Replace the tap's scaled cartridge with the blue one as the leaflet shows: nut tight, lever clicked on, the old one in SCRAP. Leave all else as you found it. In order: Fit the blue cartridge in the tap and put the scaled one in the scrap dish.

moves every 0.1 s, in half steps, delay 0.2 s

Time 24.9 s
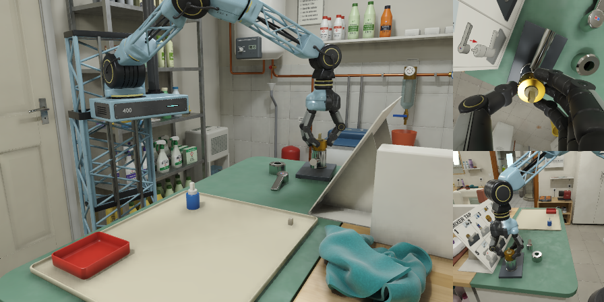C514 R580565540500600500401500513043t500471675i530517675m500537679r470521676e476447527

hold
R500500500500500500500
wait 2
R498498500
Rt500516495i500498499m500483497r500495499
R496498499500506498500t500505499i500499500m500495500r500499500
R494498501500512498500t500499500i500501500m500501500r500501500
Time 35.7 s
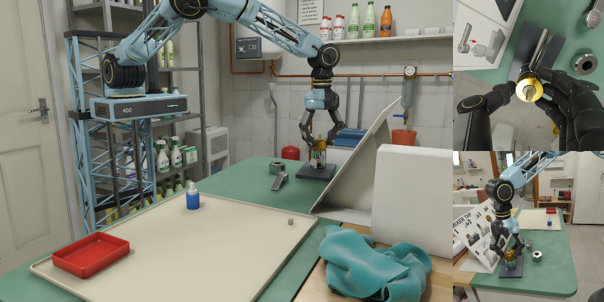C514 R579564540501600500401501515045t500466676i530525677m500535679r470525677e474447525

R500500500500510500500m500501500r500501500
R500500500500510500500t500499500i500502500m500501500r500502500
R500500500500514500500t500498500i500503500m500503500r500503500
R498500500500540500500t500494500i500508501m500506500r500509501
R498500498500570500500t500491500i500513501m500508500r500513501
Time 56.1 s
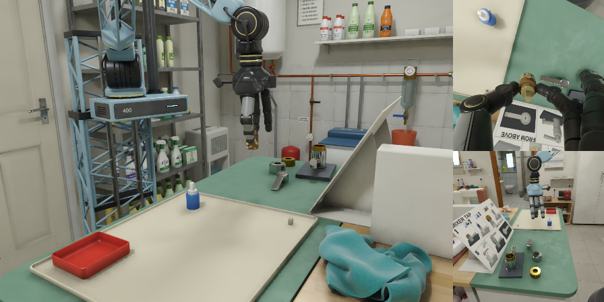C514 R510545476502600504529496596027t500472675i530597676m500523677r470596676e416418515

R404498409
R404498409e441516478
R404498409e443520478
R404502411e447522479
R403506413
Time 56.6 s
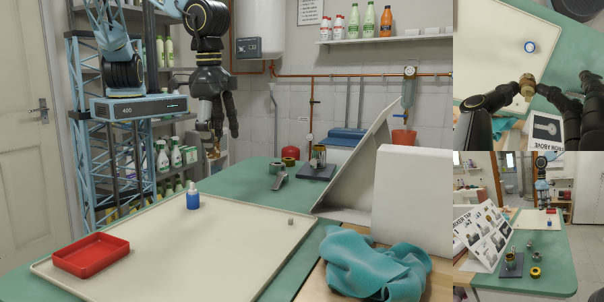C514 R484545451502600504529496596027t500472675i530597676m500523677r470596676e400422510

R404506411
R404506411
R403504413
R405506413
R405508411e462546473
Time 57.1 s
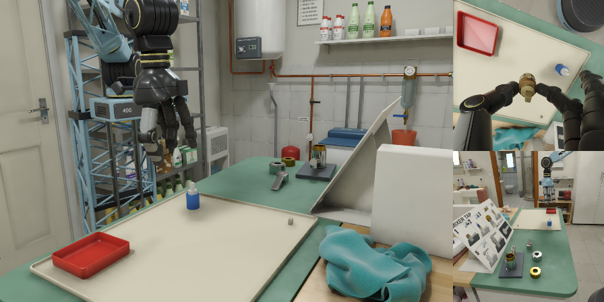C514 R457546427502600504529496596027t500472675i530597676m500523677r470596676e387430504

R409514414
R421524426
R442530446
R467534466
R483528483
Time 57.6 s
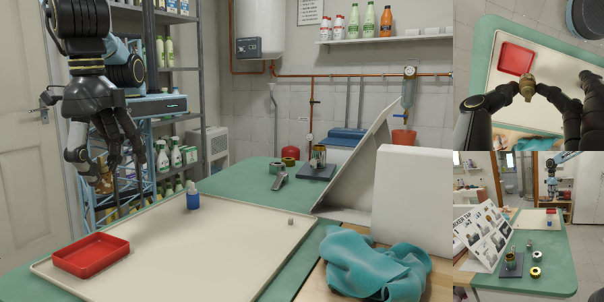C514 R434550406502600504529495596027t500472675i530597676m500523677r470596676e379443497

R495514495
hold
hold
hold
hold
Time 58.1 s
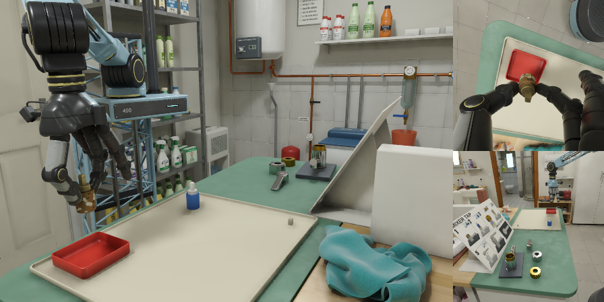C514 R430555402501600504529496596027t500472675i530597676m500523677r470596676e379445496

R503514496
R505530493
R505540493500500502500
R502542498
R500542502500500502500
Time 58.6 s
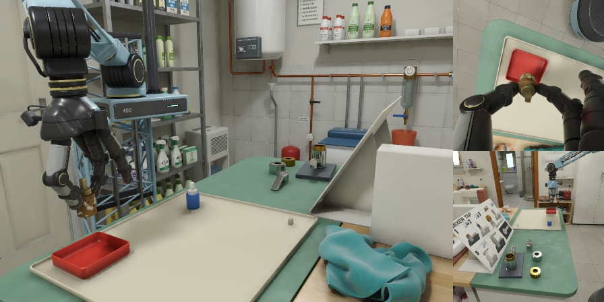C514 R431559401501600504529496596027t500472675i530597676m500523677r470596676e380448494

R498540500
R500540500
R502540502
R502538500
R500538500e496526489
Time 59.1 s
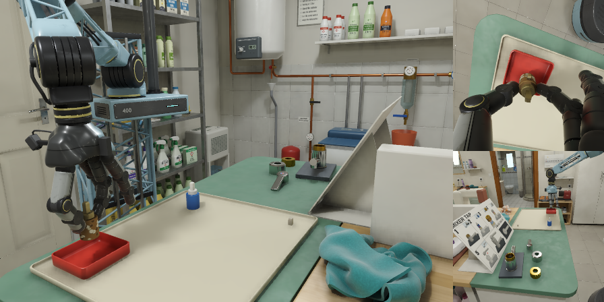C514 R431570401500600504529496596027t500472675i530597676m500523677r470596676e381454491

R500536502
R500528502
R502514500
hold
hold
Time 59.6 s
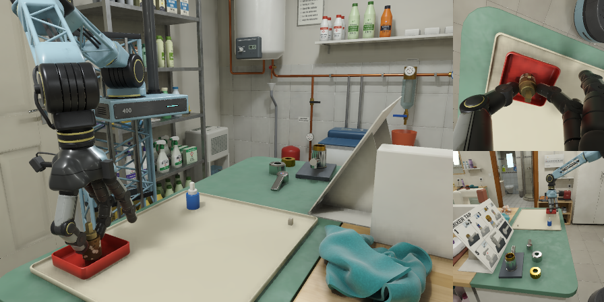C514 R431579401500600504529497596027t500472675i530597676m500523677r470596676e381459489

hold
R500498500t500512496m500479492
Rt500501500m500499500
Rt500499500m500501500
hold
Rt500499500
R500496500m500500499
R498484500t500495500i500502499m500504500r500502499
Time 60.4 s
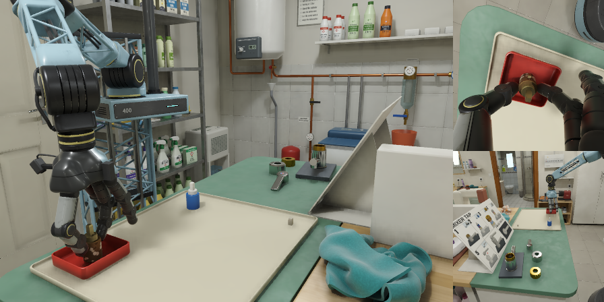C514 R431579401500600503529497596032t500470675i530597676m500525678r470596676e381459489

R498468500t500490500i500514492m500511500r500515492
R500458500t500487500i500520487m500514500r500517490
R502450500t500487500i500520487m500514500r500516490
R505440507t500488500i500514489m500512500r500512491
R513434520502502500500t500490500i500509493m500510500r500511491
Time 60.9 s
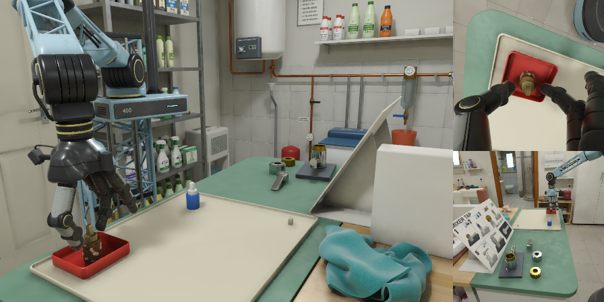C514 R431572401500600503529497596054t500460675i530612667m500537678r470610669e381454491

R532444548500506500500r500508493
R550466575500510500500t500497500i500503498r500506495
R561482594500512500500
R565488598502512500500e515442533
R567492598502512498500i500502498
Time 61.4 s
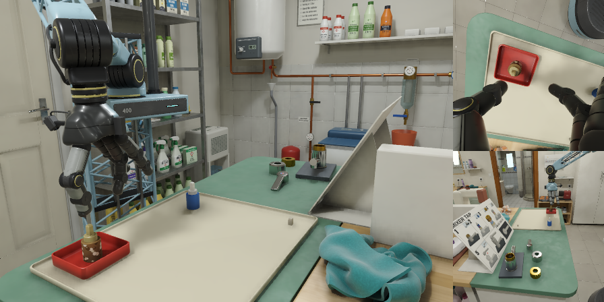C514 R439559413500600503534497594076t500449675i530624658m500548678r470624657e383438499

R565492596502514498500i500502498
R567494595502514498500
R568498593502512498500
R568506593502512498500i500503497
R564510590500512500500
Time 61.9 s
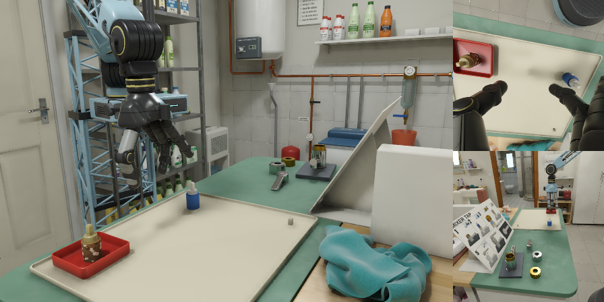C514 R457558439501600503545497589076t500449675i530623659m500548678r470625657e391424508

R561518585500510500500e538480517
R554526576502508498500
R532534550502506498500
R514536523
R505524507
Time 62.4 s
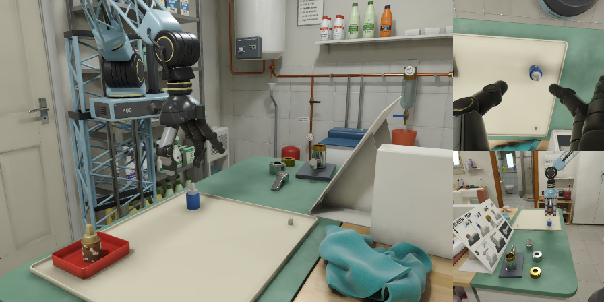C514 R473562461502600503554497584076t500449675i530622659m500548678r470625657e401420512

hold
R500500500500500500500
hold
R500504500t500502500i500502498m500498500
R498522500t500505500m500495500
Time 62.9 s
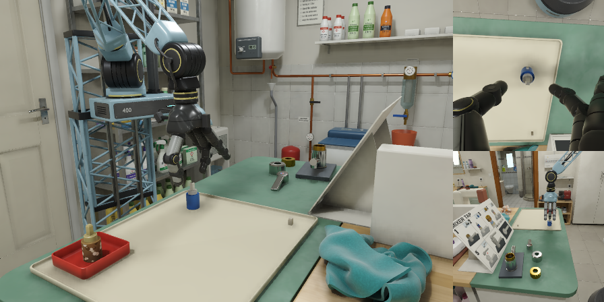C514 R474567462502600503555497584076t500449675i530622659m500548678r470625657e402421511

R500540500t500509500m500492500
R500552500t500511500i500503497m500489500
R498550500t500512500m500489500
R498540502t500511500m500489500
R500528500t500511500m500489500
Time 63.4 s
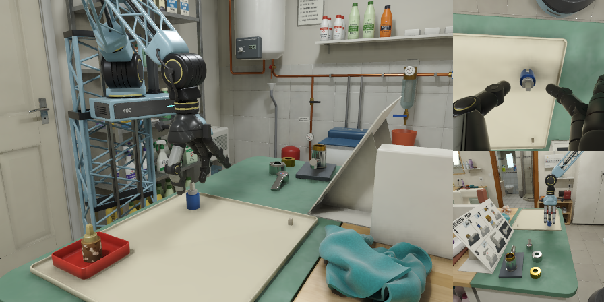C514 R474576462502600503555496584058t500458676i530621660m500539678r470625657e404426506

R500514500t500511500m500489500
Rt500511500m500489500
Rt500502499m500496499
Rt500510496i500501499m500483493r500497503
Rt500520492i500497502m500468486r500493506
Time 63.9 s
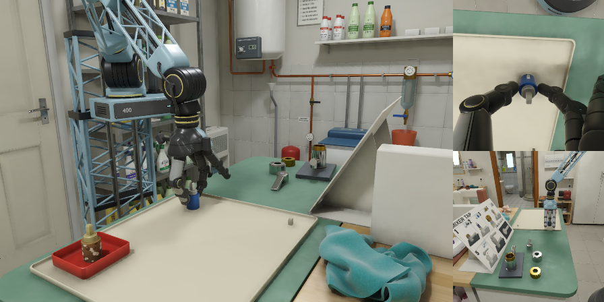C514 R474581462502600503555496584031t500472676i530621660m500526678r470625657e405428505

Rt500525490i500494505m500463483r500491508
Ri500493505r500492506
Rt500526490i500495503m500464483r500492506
Ri500496503r500493505
Ri500493504
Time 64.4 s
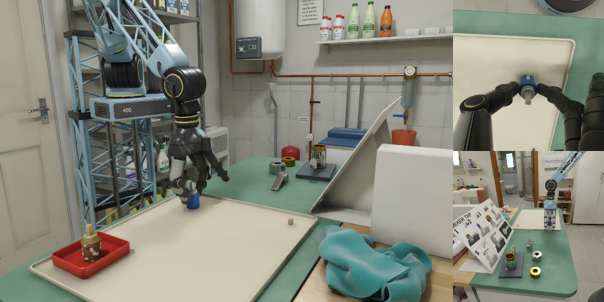C514 R474581462502600503555496584028t500472675i530612667m500523677r470613667e406428505

R500498500
R500484500
R502464502i500495503r500502499
R511442510i500494503
R525426520
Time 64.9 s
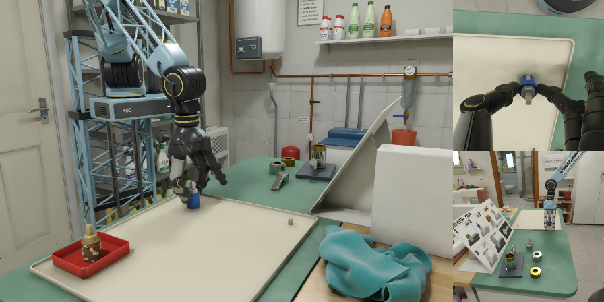C514 R474578462502600503555496584028t500473675i530604672m500524677r470606672e405426507

R556426542500498500500
R581438558i500497501
R598458569502496500500e551482525
R599474574i500497501e556492520
R599480575500496500500e559494520
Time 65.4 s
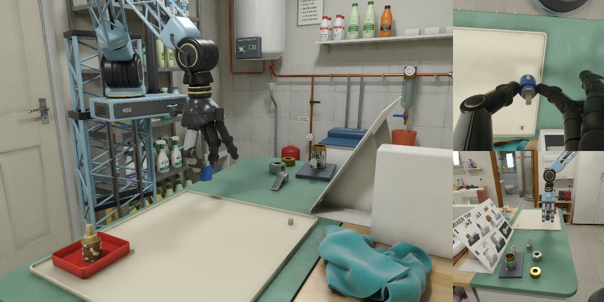C514 R488561472502600503554497584028t500473675i530597676m500524677r470608670e412417516

R602478580500496500500e561494521
R604478580500496500500e563498521
R602480578500496500500
R604484578502496498500
R606484579502496498500
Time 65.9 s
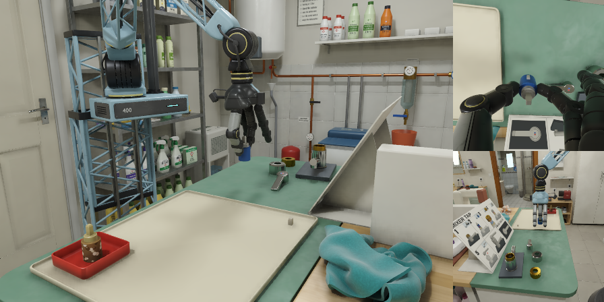C514 R515555493502600503550497586028t500473675i530595676m500524677r470608670e429416521

R605486576500494500500
R605484576
R602486578500496498500
R598488579500496498500
R600488580500496498500e571526526
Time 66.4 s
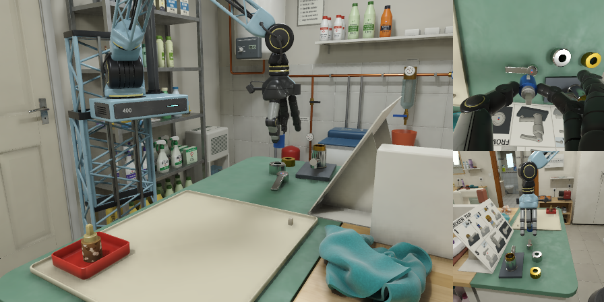C514 R544551514501600503547496588028t500473675i530595676m500524677r470608670e449420528

R604488580500496498500e575532527
R601498576e576536529
R592508570500498500500e574538531
R568524554e561538522
R543538534498498498500e543534511
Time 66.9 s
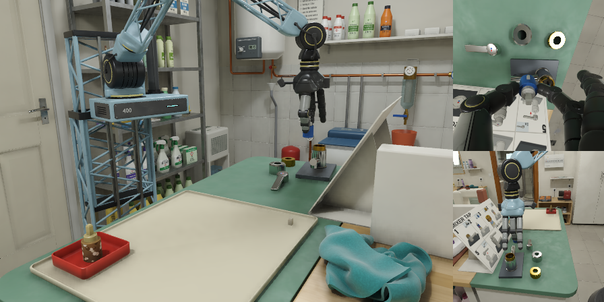C514 R571550535501600504545496589027t500473675i530595676m500524677r470608670e469429535

R518536513
R502524500
R496510497
hold
hold
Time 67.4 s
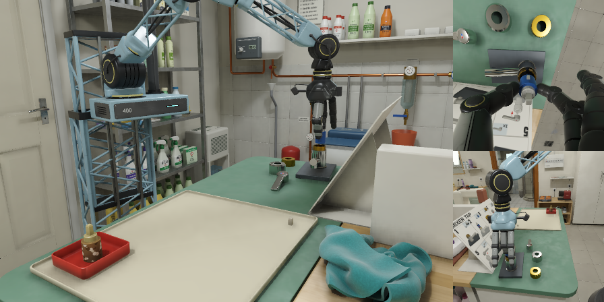C514 R579557541502600503544496590027t500473675i530595676m500524677r470608670e475434537

hold
R500500502
R497502504
R498504502
R498508500
R498510500
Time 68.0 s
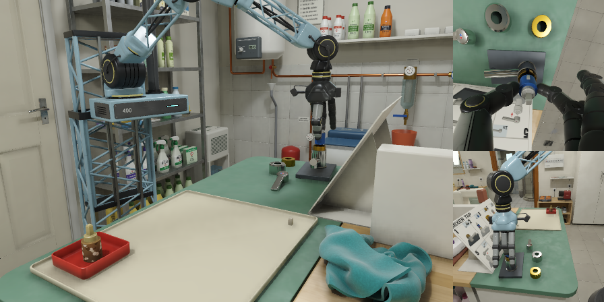C514 R578558541502600503543496590027t500473675i530595676m500524677r470608670e475434537

R500510502
R500510502
R500512500
R500512500
R500510500
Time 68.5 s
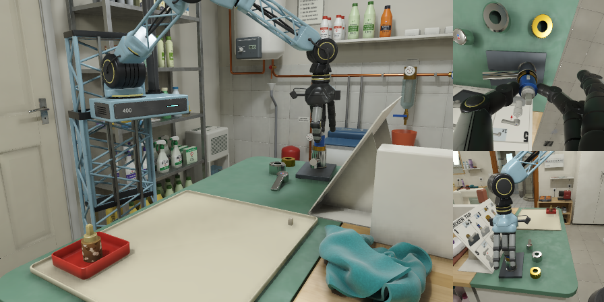C514 R578561541502600503544496590027t500473675i530595676m500524677r470608670e476435536

R500508500
R500510500
R500510500
R498510500
R500510500
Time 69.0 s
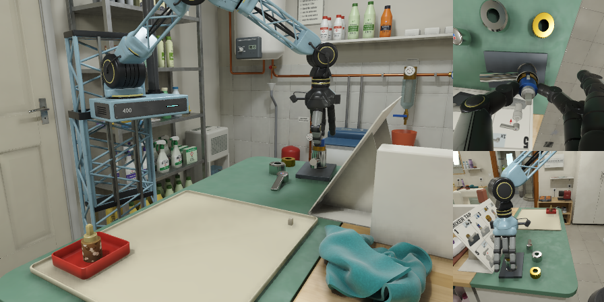C514 R578564541502600503544496590027t500473675i530595676m500524677r470608670e477437536

R500512498
R498510498
R498506500
hold
hold
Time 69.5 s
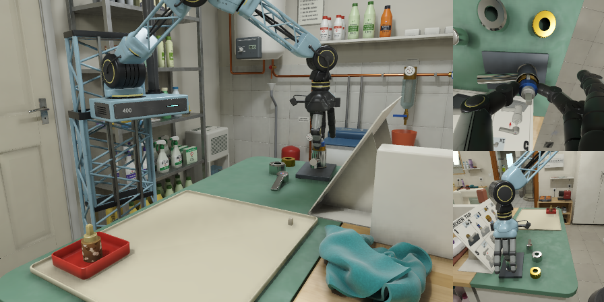C514 R579566541502600503543496590027t500473675i530595676m500524677r470608670e477438536

Rt500515495m500468486r500499500
Rt500501504i500499501m500494501r500495503
Rt500470509i500497501m500520507r500489505
Rt500445504m500550505r500486506
Rt500442497i500497501m500553502r500488505
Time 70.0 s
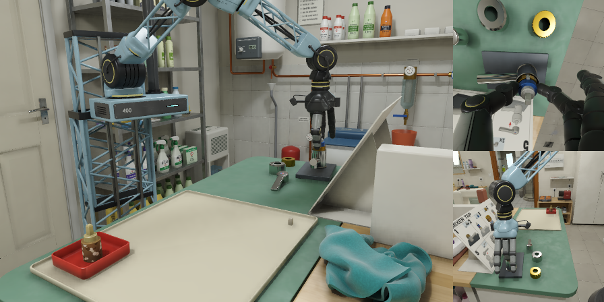C514 R579565541502600503543496590036t500467679i530594677m500526680r470603673e477437536

Rt500458493m500538497
Rt500479494m500522495
Rm500515496
Rt500497498m500510497
R500492500t500502498i500496500m500500498r500496500
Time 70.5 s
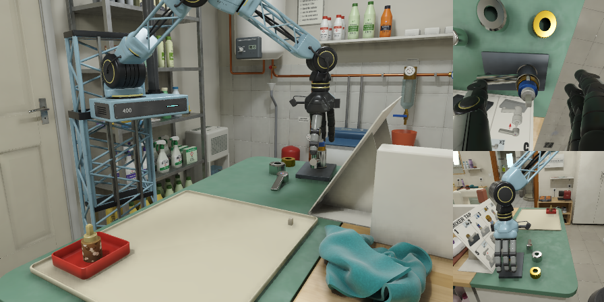C514 R578566541502600503543496590152t500409677i530591678m500585680r470591678e477438536

R500476500t500506499i500492500m500493499r500492500
R500462498t500508499i500490500m500490499r500490500
R500452498498498500500t500509500i500490500m500490500r500490500
R493456505500496500500t500510500i500490500m500490500r500490500
R479468519500492500500t500508500i500490500m500490500r500490500
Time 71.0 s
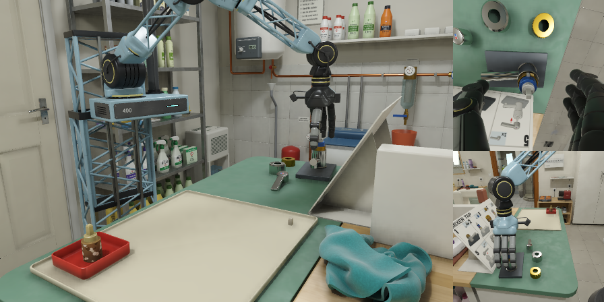C514 R579559540502600503543497590137t500417676i530579678m500578678r470579678e475434537

R460492532500484502500t500507500i500490500m500489500r500490500
R441518547498474502500t500506500i500489500m500489500r500489500
R430540557498468502500t500507500i500489500m500489500r500489500
R427548561498464502500t500508499i500489500m500489500r500489500e484486497
R436556554498464502500t500508499i500489500m500489500r500489500
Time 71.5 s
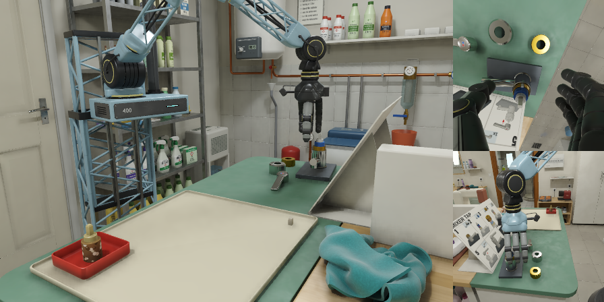C514 R567560550501600501526498597110t500428677i530563678m500562678r470563678e470427539

R453566539500468502500t500509499i500490500m500495500r500490500
R472566524500476502500t500509500i500495500m500495500r500496500
R488556510500484502500t500510500i500496500r500496500
R495536505500492500500t500510500m500497500
Rt500505500i500495500m500496500r500495500
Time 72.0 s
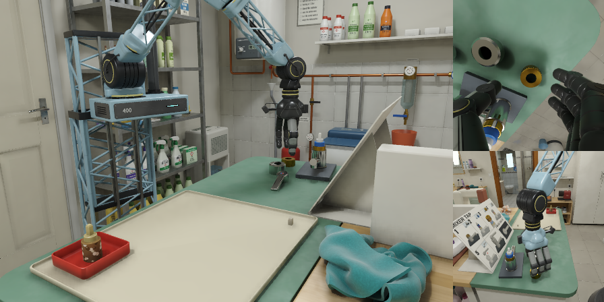C514 R556576560500600500500500600087t500441676i530551678m500551678r470552678e472430537

R498502500t500498500i500499500m500499500r500499500
Rt500501500
Rt500501500
R500512498t500509500i500495500m500496500r500495500
R502532500t500502500i500497500m500497500r500497500
R502540500t500504500i500494500m500494500r500494500
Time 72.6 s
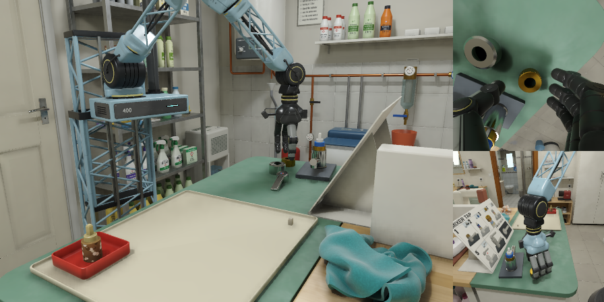C514 R556578560500600500499500600080t500445676i530549678m500549678r470549678e473431537

R500532500t500505500i500492500m500492500r500493500
R498518500t500509500i500490500m500490500r500490500
R498508500t500511500i500489500m500489500r500489500
Rt500512500i500489500m500488500r500488500
Rt500512500i500488500m500501500r500488500
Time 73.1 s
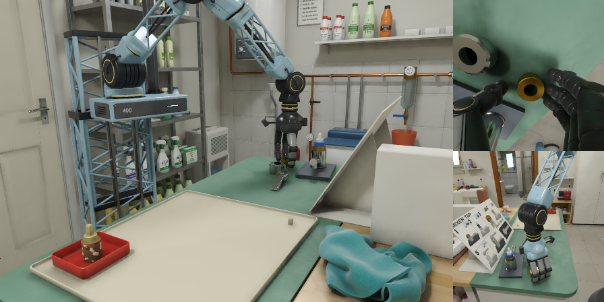C514 R556586560500600500499500600061t500454676i530538678m500539678r470538678e476435537

Rt500512500i500488500r500488500
Rt500503499i500499499m500497499r500498499
Rt500509497i500498498m500486497r500497498
R500500500t500517494i500494497m500479496r500493497
Rt500523491i500490496m500480495r500490496
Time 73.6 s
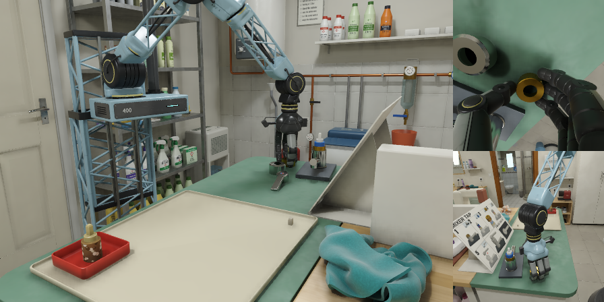C514 R556586560500600500499500600047t500466676i530525678m500536678r470525678e476435537

Rt500522492i500492498m500480495
Rt500523492i500493499m500475494r500492498
Ri500495499m500474493
Ri500496499
R500492500
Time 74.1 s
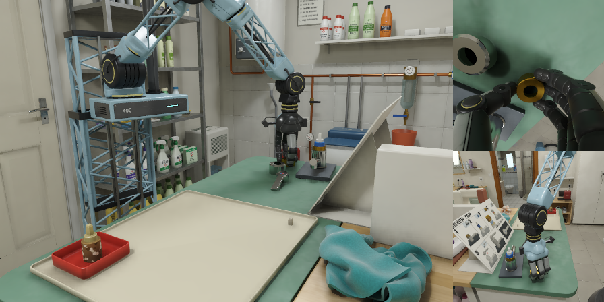C514 R556586560500600500499500600044t500469674i530517675m500536679r470519676e476435537

R500478500
R507458495500488500500
R516442489500468502500
R526438480500450502500
R532442477502438500500
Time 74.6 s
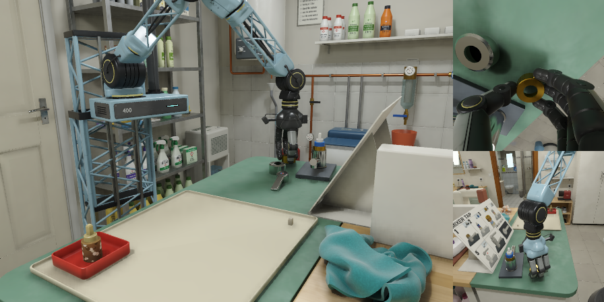C514 R557580559500600500493500600044t500469674i530516675m500536679r470519676e473433536

R532448477502432500500
R530450479502432502500e489526468
R528450480502432502500
R528452480500432502500
R528454480500432502500
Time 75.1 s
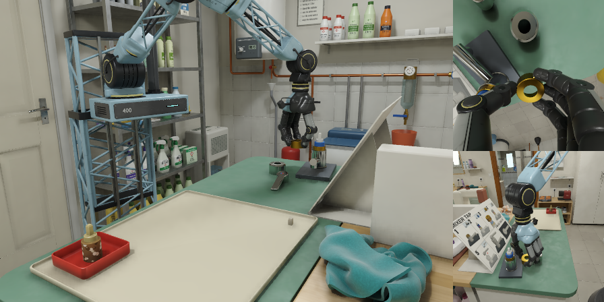C514 R565565553498600501438498578044t500469674i530516675m500536679r470519676e469437527

R532454481500432502500
R537460472500432502500
R543464463500434502500
R541476464500444500500
R534492469500460500500e516534489
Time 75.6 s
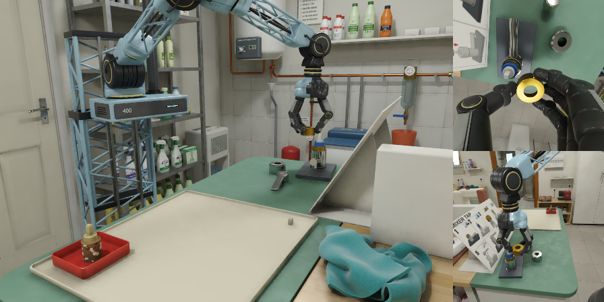C514 R573553547496600499403496526044t500469674i530516675m500536679r470519676e471444524

R521508481500476500500
R510524491
R500528498
R498520500
R498512500
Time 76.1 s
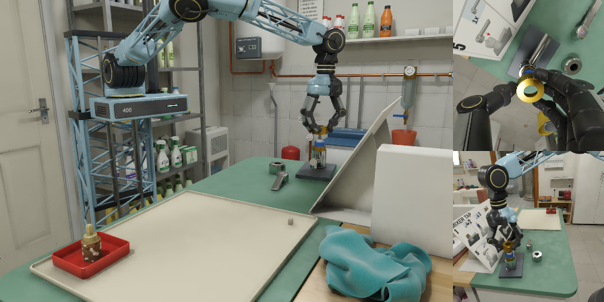C514 R580554541496600499400496499044t500469674i530516675m500536679r470519676e474451522

hold
hold
Rt500522493i500496498m500473492
hold
R500500498
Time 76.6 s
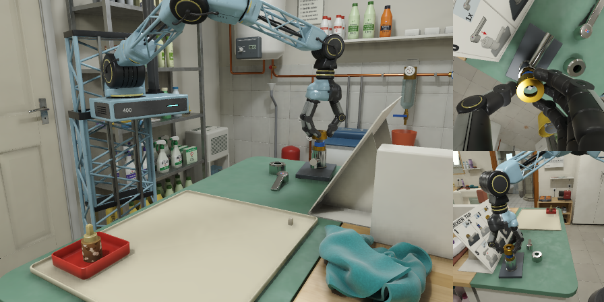C514 R579557541496600499400496500044t500469674i530516675m500536679r470519676e474451522

R500502498500500502500
R503504496
R502506498
R500508498
R498508500
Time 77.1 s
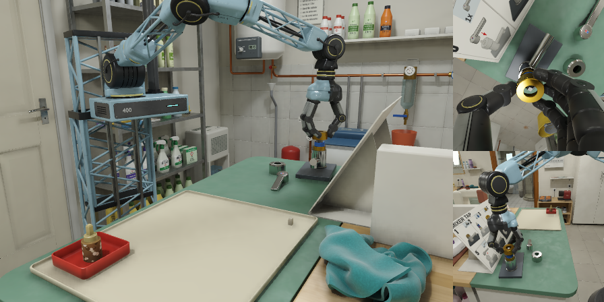C514 R580557540495600498400495500044t500469675i530516675m500536679r470519676e475452522

R500510500
R498510500
R498508498
R498508498
R500508500
